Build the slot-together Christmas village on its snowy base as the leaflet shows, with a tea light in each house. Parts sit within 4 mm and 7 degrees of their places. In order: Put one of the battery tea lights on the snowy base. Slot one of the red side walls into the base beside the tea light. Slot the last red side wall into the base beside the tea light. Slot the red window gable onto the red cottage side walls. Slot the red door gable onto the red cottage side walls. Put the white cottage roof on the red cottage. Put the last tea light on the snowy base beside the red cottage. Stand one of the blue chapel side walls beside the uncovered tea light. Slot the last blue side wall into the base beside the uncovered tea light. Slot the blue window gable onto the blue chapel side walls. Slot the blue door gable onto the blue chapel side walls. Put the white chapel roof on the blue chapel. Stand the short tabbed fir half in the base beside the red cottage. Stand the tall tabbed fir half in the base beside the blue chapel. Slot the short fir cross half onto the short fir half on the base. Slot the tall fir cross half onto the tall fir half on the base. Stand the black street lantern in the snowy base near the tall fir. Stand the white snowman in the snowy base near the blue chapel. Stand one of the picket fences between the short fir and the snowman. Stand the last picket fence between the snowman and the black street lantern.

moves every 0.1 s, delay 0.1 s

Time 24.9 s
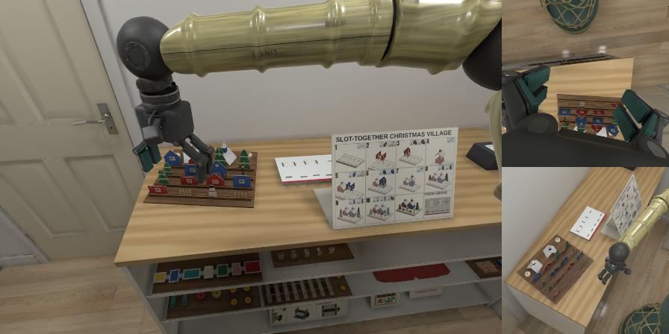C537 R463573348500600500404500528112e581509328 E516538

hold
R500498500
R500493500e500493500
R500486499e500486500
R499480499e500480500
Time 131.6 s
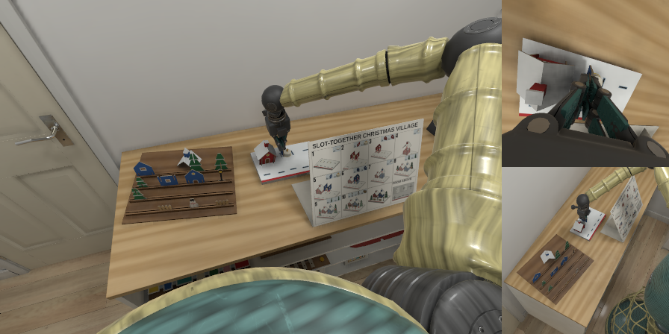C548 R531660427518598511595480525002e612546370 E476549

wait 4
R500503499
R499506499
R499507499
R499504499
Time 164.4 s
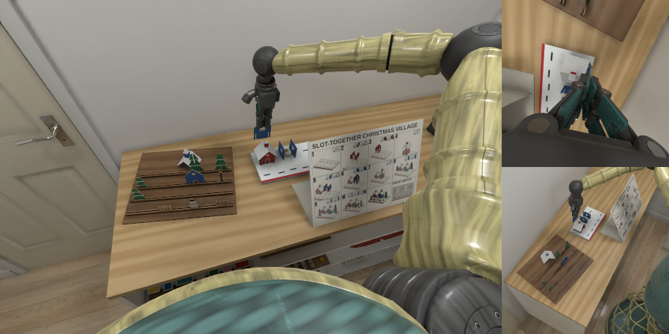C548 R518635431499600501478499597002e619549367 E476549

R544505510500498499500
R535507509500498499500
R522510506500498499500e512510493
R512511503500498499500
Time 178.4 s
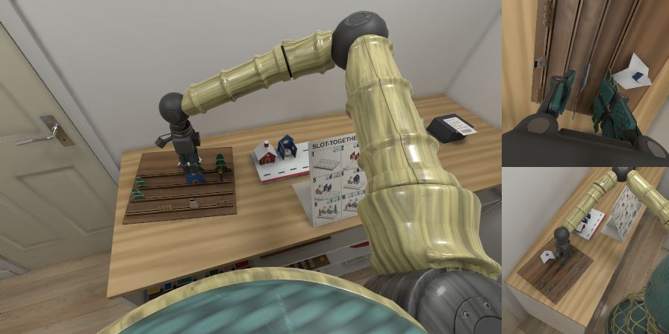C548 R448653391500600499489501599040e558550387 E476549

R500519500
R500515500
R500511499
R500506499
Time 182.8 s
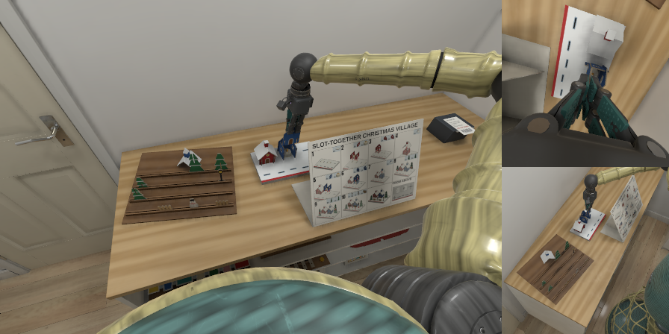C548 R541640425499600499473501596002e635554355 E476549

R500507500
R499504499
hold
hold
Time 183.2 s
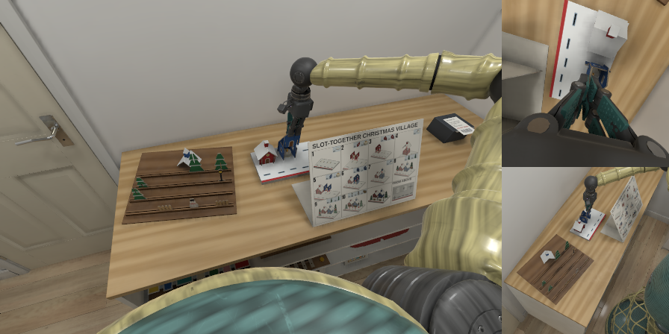C548 R541642425499600499473501596002e634555355 E476549

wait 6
R500503499
R499506499
R499507499e500505501
R499507499
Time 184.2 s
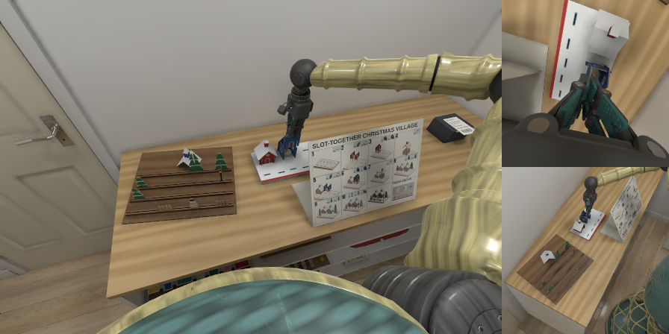C548 R541643425499600499473501596002e634556356 E476549

R500509499
R500511499
R499512499
R499512499
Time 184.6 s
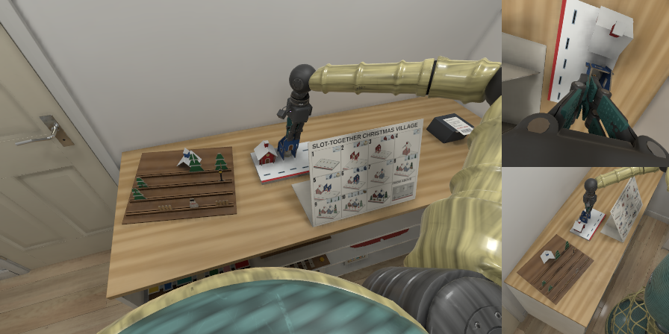C548 R541648424499600499473501596002e634557356 E476549

R499509499
R499506499
R499502500
R499501502
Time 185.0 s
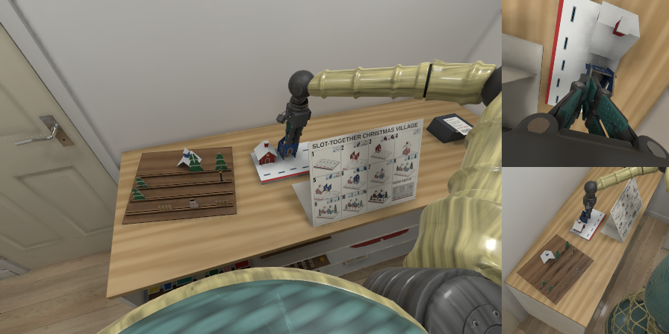C548 R541652424499600499473501596002e633558357 E476549

R499500502
R499500502
R499501501
R499501499
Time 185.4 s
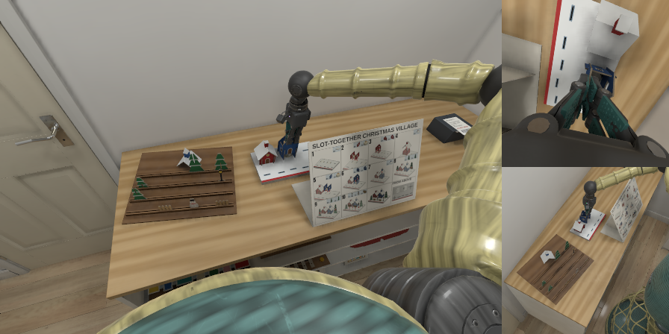C548 R541652425499600499473501596002e633558357 E476549

R500501498
R500501497
R500501498
hold
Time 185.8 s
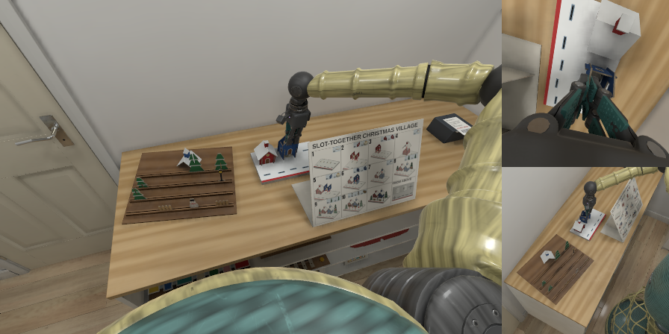C548 R541653424499600499473501596002e633558357 E476549

hold
hold
R499504499
R499509499
R499511499
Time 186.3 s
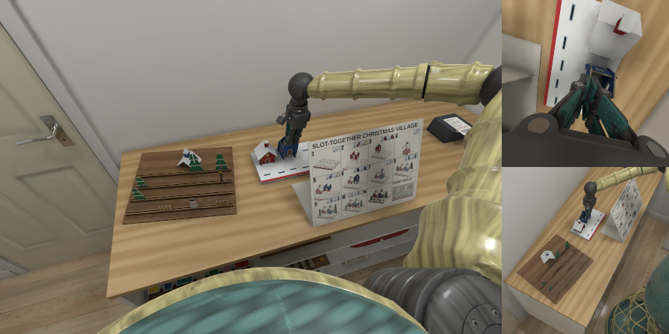C548 R541654424499600499473501596002e633559358 E476549

R499510500
R499508500
R500505499
R500503499
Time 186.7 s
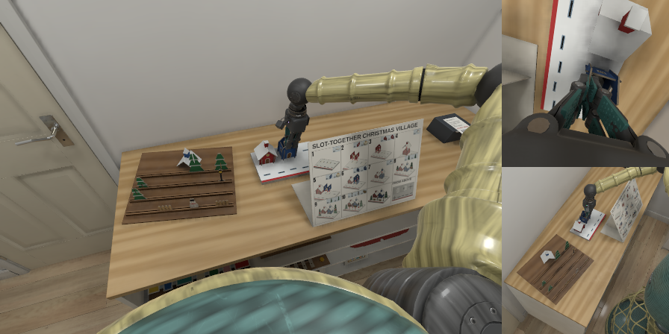C548 R541658424499600499473501596002e632559358 E476549

R500501499500500500514
R500501500500500500506
hold
hold
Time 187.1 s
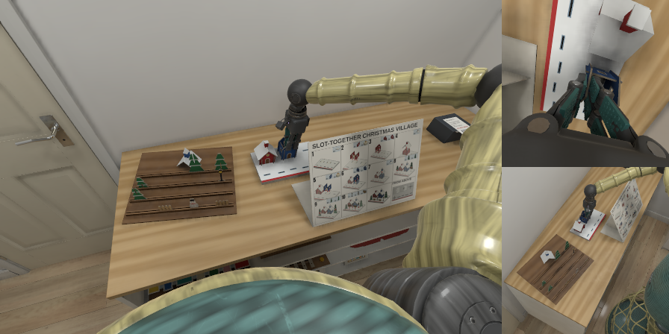C548 R541659424499600499473501596012e632560358 E476549

R499499499
hold
hold
hold
R500488499
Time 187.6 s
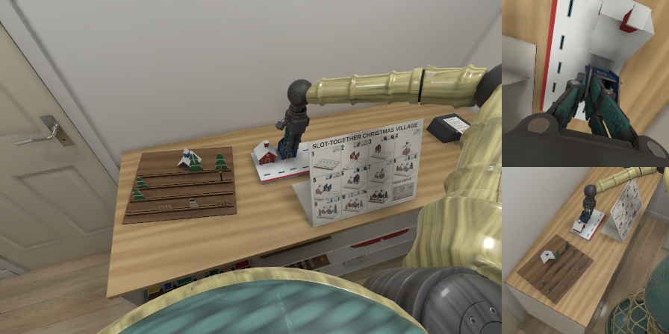C548 R541659424499600499474501596012e632560358 E476549

R499477499
R494469499500503499500
R487467499500507499500
R470475499500509500500e483490512
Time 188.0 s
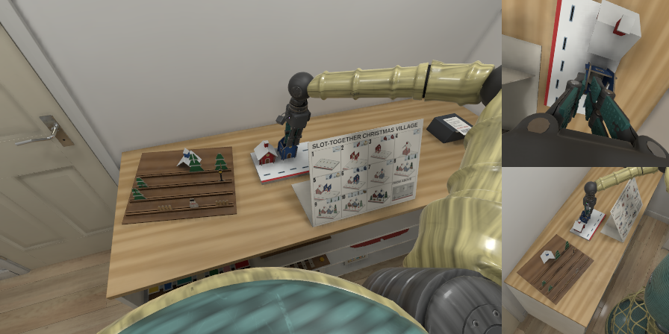C548 R540649424499600499477501597012e632556358 E476549

R454485498500510500500e471491521
R446493497499509499500e463491526
R444495498500507500540
R444496497500506500540
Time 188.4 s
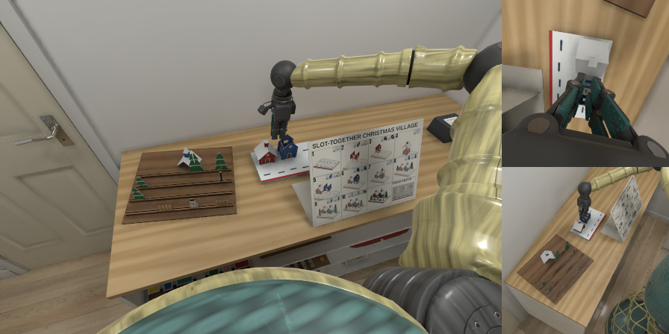C548 R517643423500600499491501600012e618552367 E476549

R445497497500505500540
R444497498501505501540
R444498498501505501540
R445498497500506501540
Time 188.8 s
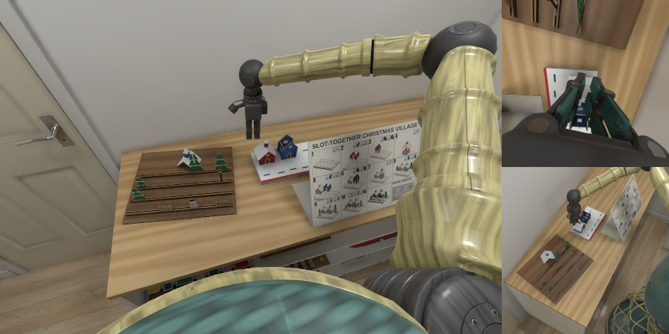C548 R496642423500600499498501600012e598548377 E476549

R446499496500506500540
R446500497500505500539e452501515
R445500498501505501500
R445501498501506501500
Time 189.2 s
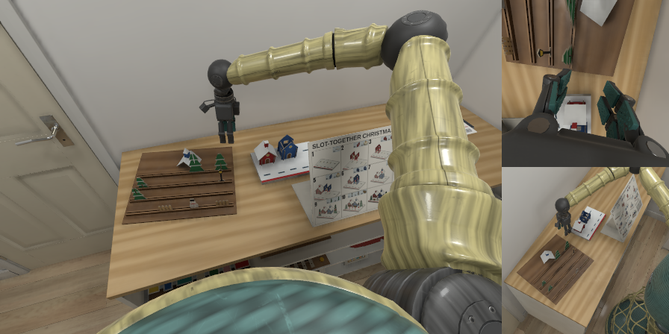C548 R473641422500600499507501600065e577547384 E476549

R445502497501506500500
R445504497500507500500
R447506497501507501500
R455510498501508501500
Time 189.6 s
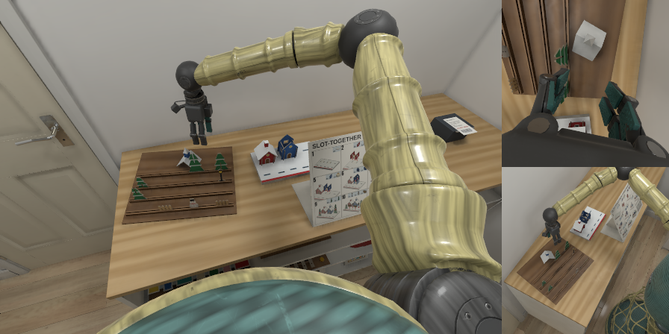C548 R449643421500600499517501599065e555548387 E476549

R464512498501509501500
R477513499501508501500
R489513499500506500500
R497511500500504500500
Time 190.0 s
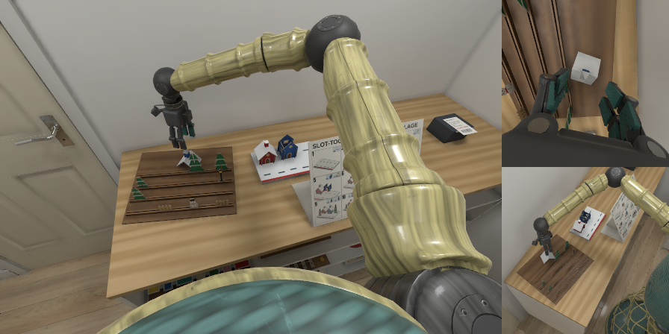C548 R435649420500600499529501596065e543551387 E476549

R500507501
R500504500
R500501499
hold
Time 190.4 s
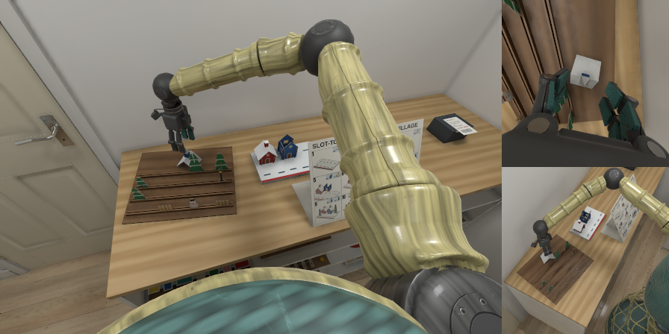C548 R435651420500600500531501595065e542552387 E476549

hold
hold
hold
hold
R500500500
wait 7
R501510499500499500471
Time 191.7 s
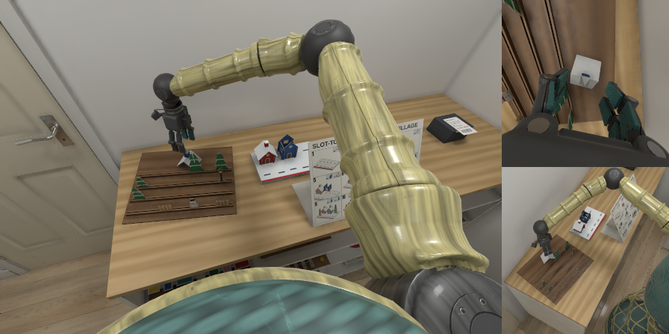C548 R435651420500600500531500595065e543552387 E476549

R501521498500498500500
R501526499
R500524500
R500518499
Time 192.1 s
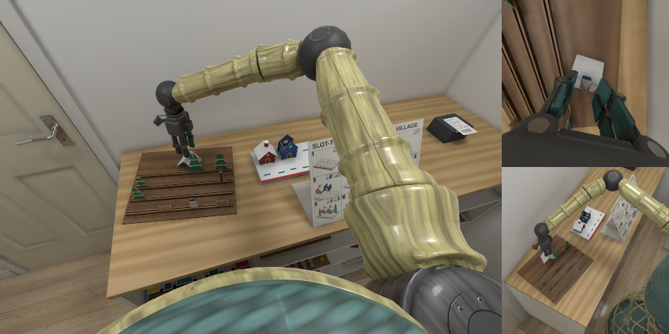C548 R436660420500600499529501596036e541557388 E476549

R500513498
R500506499
R500502500
hold
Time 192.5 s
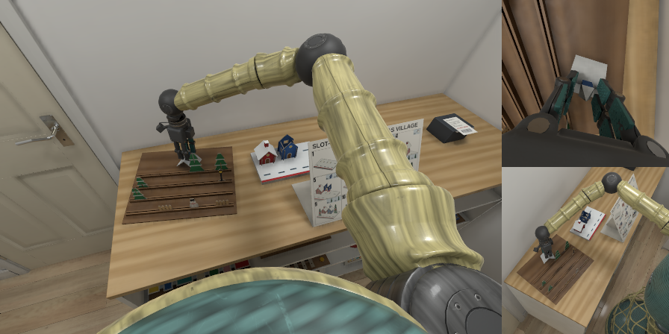C548 R436664420500600499529501596036e541559388 E476549

R500499500500500500476
hold
hold
R499500500
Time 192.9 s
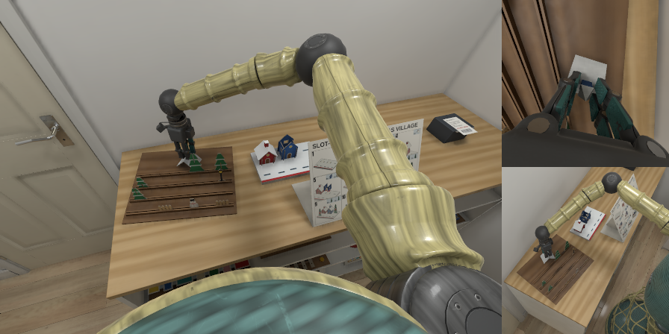C548 R436664420500600499529501596018e541559388 E476549

hold
hold
R500497499500500500490
R500491500
R500483500
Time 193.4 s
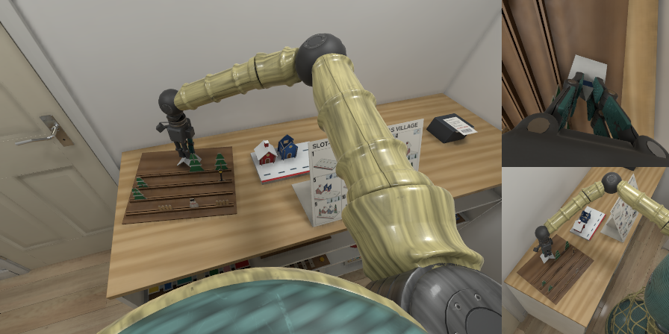C548 R436664420500600500529501596018e541558388 E476549

R500476499
R500475499
R500477500
R500484500e505494499
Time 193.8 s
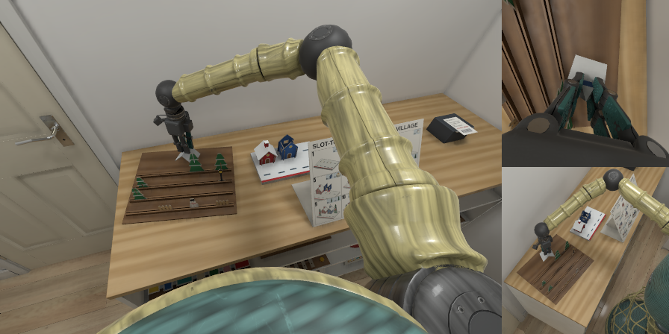C548 R436654420499600500529500596018e543553388 E476549

R500492500e503499500
hold
hold
hold
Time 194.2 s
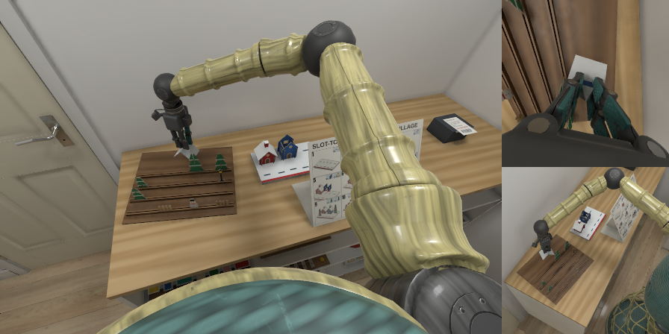C548 R436651420500600499529501596018e543553388 E476549

hold
R500489500
R500477500
R500465500
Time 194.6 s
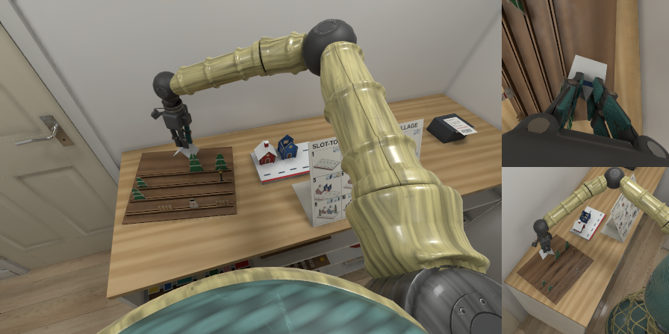C548 R436646420499600500529501596018e544550387 E476549

R502460499500499500500
R515462501500494500500
R530468503500490500500
R544478505500490500500
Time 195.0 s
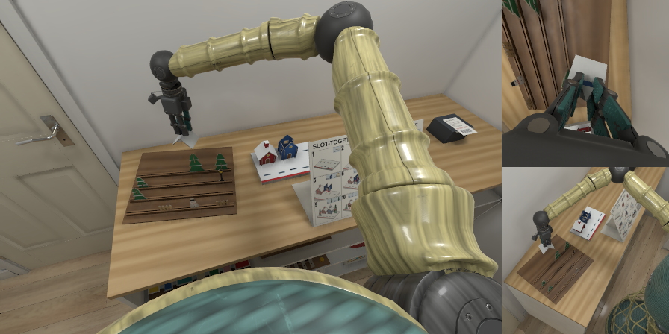C548 R442631421499600500521500598018e553542386 E476549

R551487505499491499500
R553493505499493499500
R552496505499494499500
R553498505500495500500e548504491
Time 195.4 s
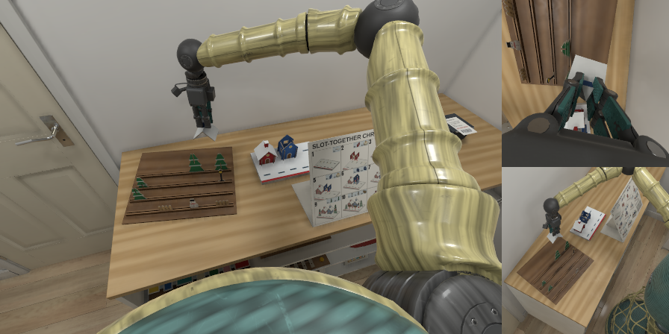C548 R464627423499600500510500600018e574540383 E476549

R554499506500495500500e549506489
R554500505500495499500e546506488
R553500505499495499500
R553501505499495499500
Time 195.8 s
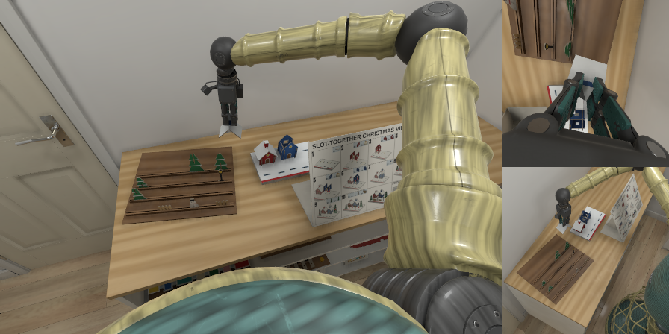C548 R491627426499600500501500600018e595543377 E476549

R553501505500495499500
R553502505500494500500
R553504505500494500500
R553507505500495499500
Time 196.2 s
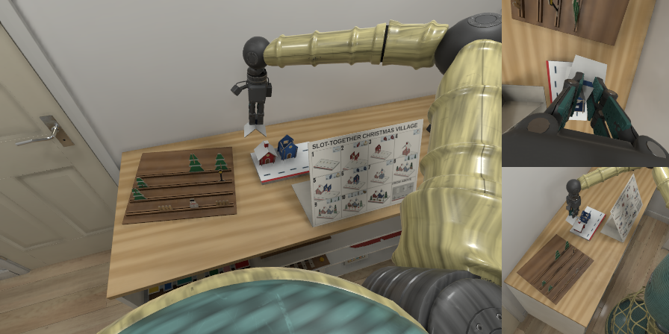C548 R511628428499600500494500600018e613546369 E476549

R551508505500494499500
R549512505500493499500e532515481
R546517504499492499500e528517483
R536522503499491499500
